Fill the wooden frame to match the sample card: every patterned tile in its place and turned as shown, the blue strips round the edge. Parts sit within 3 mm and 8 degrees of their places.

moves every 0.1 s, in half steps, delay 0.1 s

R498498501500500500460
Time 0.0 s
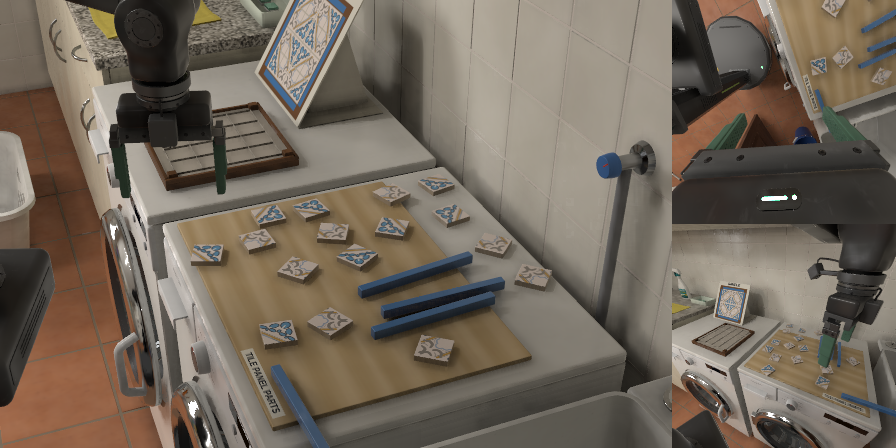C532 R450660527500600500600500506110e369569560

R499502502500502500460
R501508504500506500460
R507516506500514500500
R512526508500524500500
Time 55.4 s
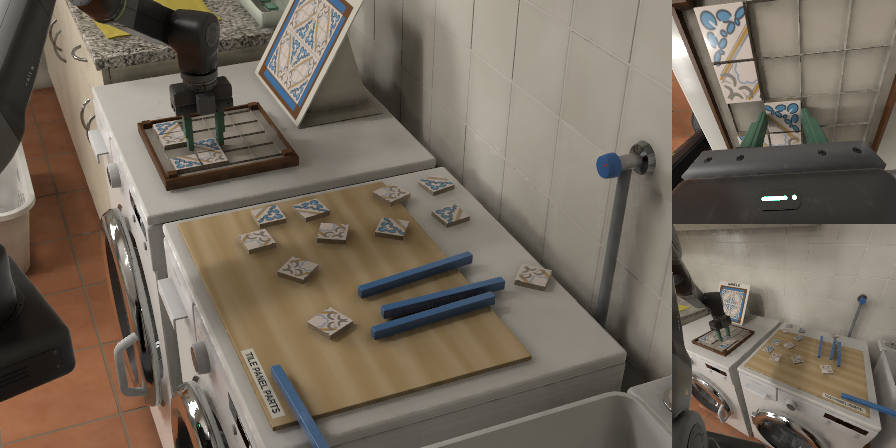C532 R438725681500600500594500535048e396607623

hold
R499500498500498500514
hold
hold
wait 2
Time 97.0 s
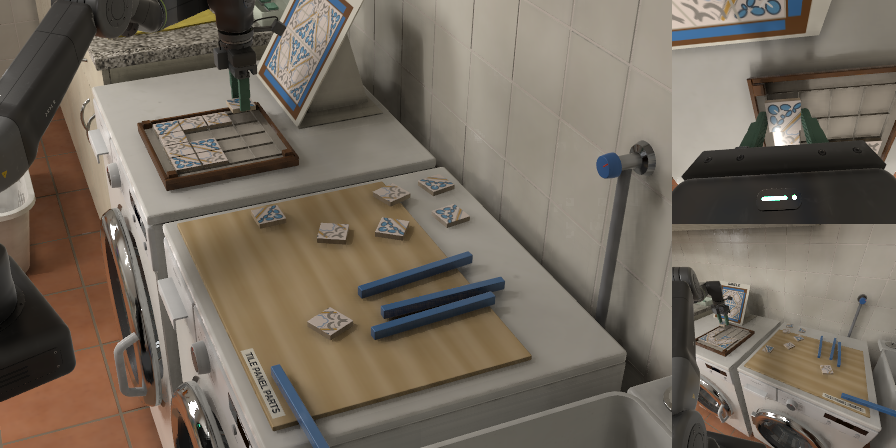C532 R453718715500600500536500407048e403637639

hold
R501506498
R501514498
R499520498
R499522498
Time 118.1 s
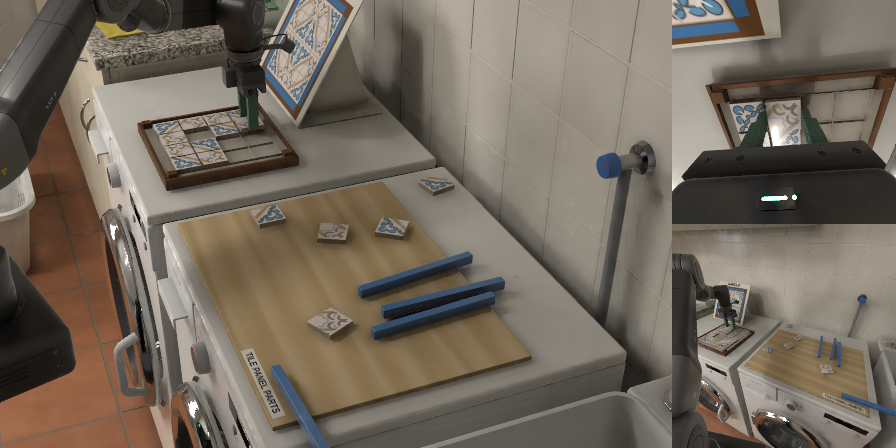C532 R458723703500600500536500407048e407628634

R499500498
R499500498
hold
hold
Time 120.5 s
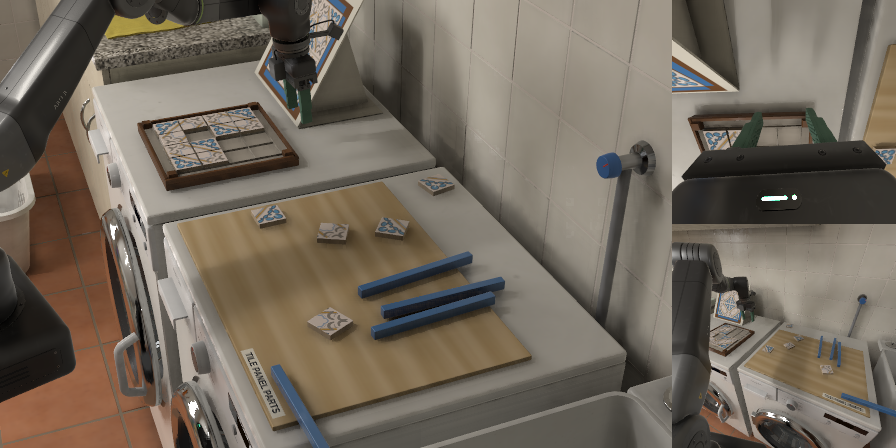C532 R486711686507600503541500409062e419622623

R588498445505494491500
R589498445503494490500
R589498447502496492500
R587498447504496493500
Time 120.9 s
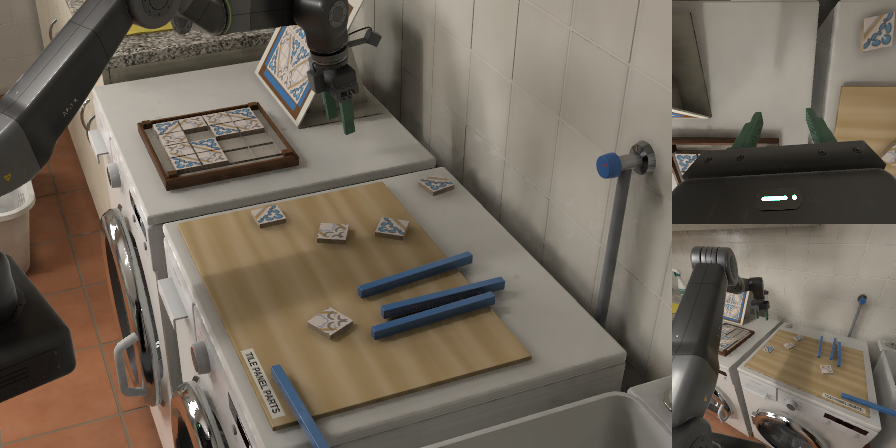C532 R507711674514599507545500411062e428624617

R587498447505494491500
R587500447505494491500
R587504447505496491500
R587510447505496491500
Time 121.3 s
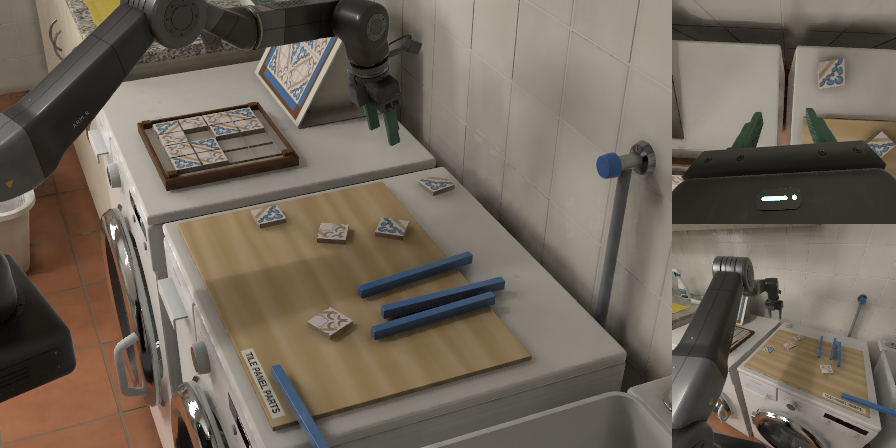C532 R527711663519598511548500412062e438630611

R581516451504496493500
R566522459504496493500
R548526471504496493500
R526522483502496492500
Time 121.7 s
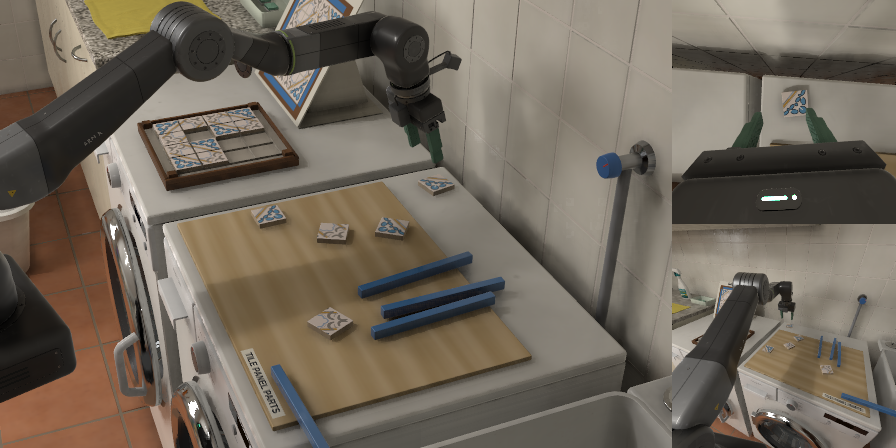C532 R544715653523596514551501414062e448641605

R509520492
R501508498
hold
R498498499
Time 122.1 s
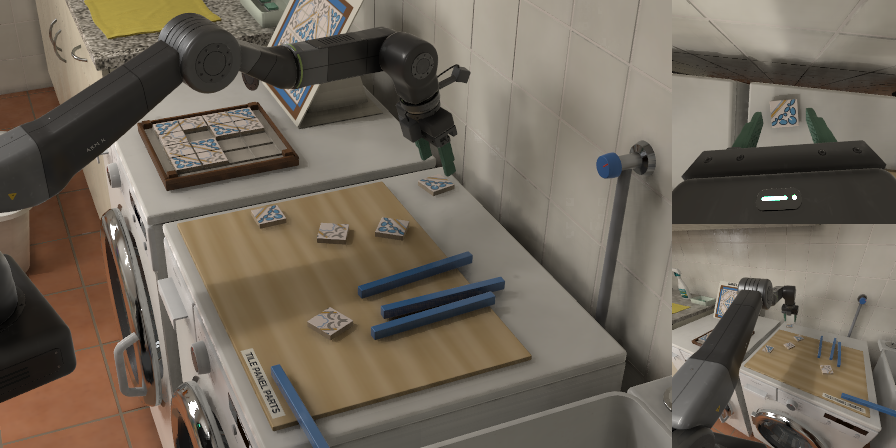C532 R548719650526595516553500415062e450644604

hold
R498500499
R498510499
R500522500
R500530500
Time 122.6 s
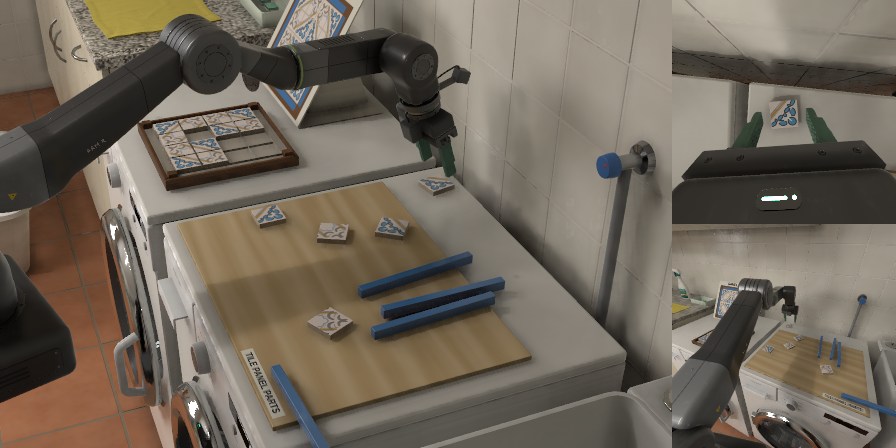C532 R549720650526595516553500415062e450645604

R498532499
R498526499
R496518499502500501478
R498510499
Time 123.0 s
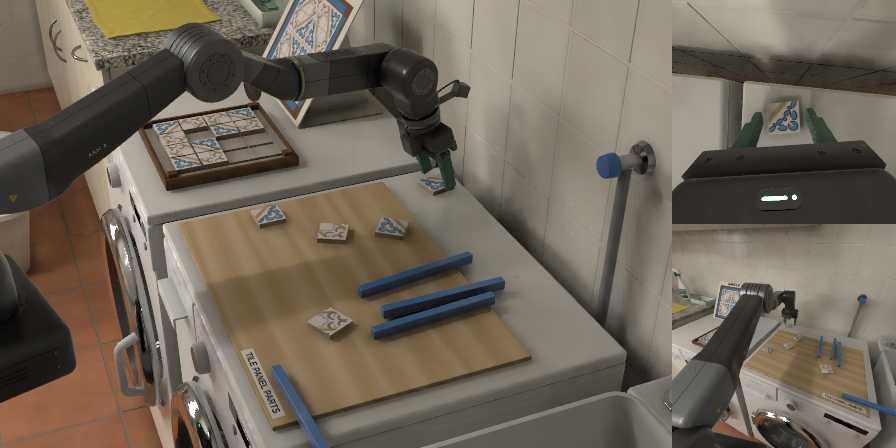C532 R549727651526595516553500415062e451648605

hold
R498500499
hold
R496498499
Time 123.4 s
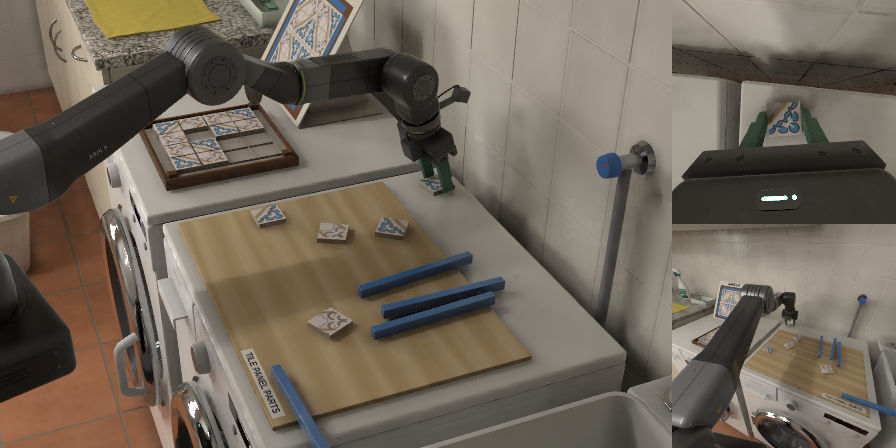C532 R549729651526595517553501415048e451649605

hold
hold
R498498499500500500490
hold
hold
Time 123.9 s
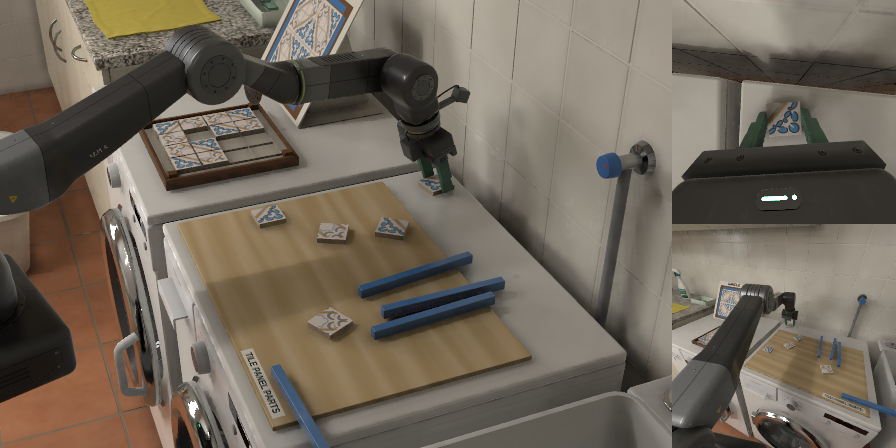C532 R549729651526595516553500415048e451649605

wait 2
R496498499
hold
R496498501
hold
